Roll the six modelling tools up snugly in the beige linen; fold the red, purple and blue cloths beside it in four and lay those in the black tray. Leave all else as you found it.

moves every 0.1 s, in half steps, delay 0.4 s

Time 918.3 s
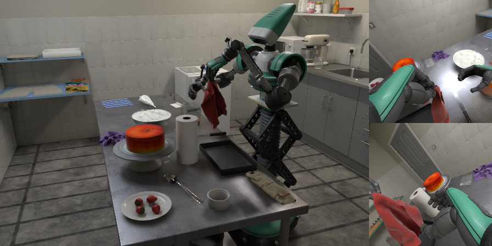C520 R521619714538523410408500461050t515514624i521580625m504579625r487580622l473581609e570627836 L535587678492592537598500520000t514458625i522450626m503451626r487453621l473451609e610603625

R500504506496500499500 L500494500496500499500
L500496500
hold
R500500500
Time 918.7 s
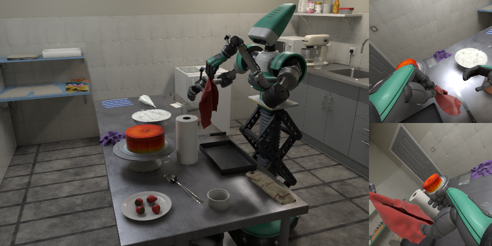C520 R521621717537518409408499462050t515514624i521580625m504579625r487580622l473581609e574627838 L535585678493594533598500520000t514458625i522450626m503451626r487453621l473451609e607600626

hold
hold
hold
hold
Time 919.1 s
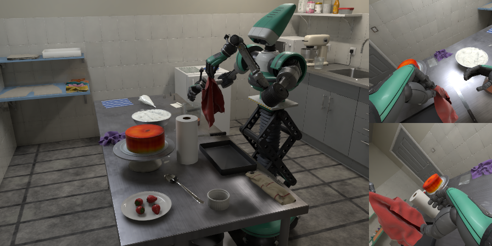C520 R520622717537517409408499462050t515514624i521580625m504579625r487580622l473581609e574628838 L535584678493594533598500520000t514458625i522450626m503451626r487453621l473451609e606600626

hold
hold
hold
hold
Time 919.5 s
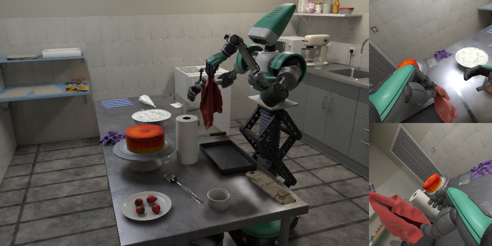C520 R520622717537517409408499462050t515514624i521580625m504579625r487580622l473581609e574628838 L535584678493594533598500520000t514458625i522450626m503451626r487453621l473451609e606600626

hold
hold
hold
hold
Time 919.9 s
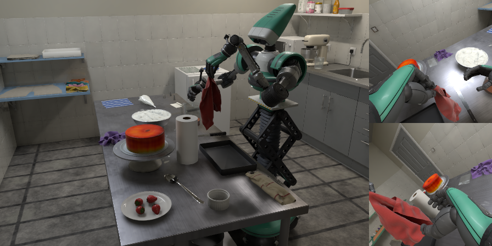C520 R520622717537517409408499462050t515514624i521580625m504579625r487580622l473581609e574628838 L535584678493594533598500520000t514458625i522450626m503451626r487453621l473451609e606600626

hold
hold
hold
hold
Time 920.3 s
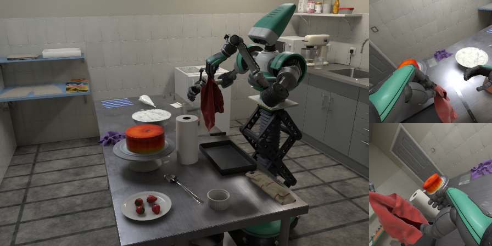C520 R520622717537517409408499462050t515514624i521580625m504579625r487580622l473581609e574628838 L535584678493594533598500520000t514458625i522450626m503451626r487453621l473451609e606600626

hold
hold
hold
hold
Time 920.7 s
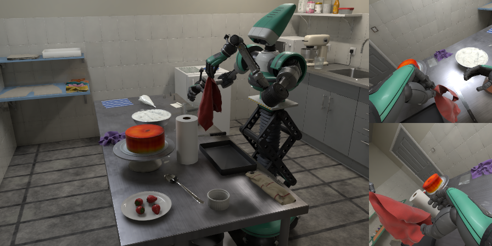C520 R520622717537517409408499462050t515514624i521580625m504579625r487580622l473581609e574628838 L535584678493594533598500520000t514458625i522450626m503451626r487453621l473451609e606600626

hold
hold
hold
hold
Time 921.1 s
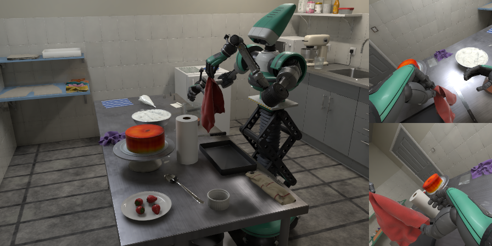C520 R520622717537517409408499462050t515514624i521580625m504579625r487580622l473581609e574628838 L535584678493594533598500520000t514458625i522450626m503451626r487453621l473451609e606600626

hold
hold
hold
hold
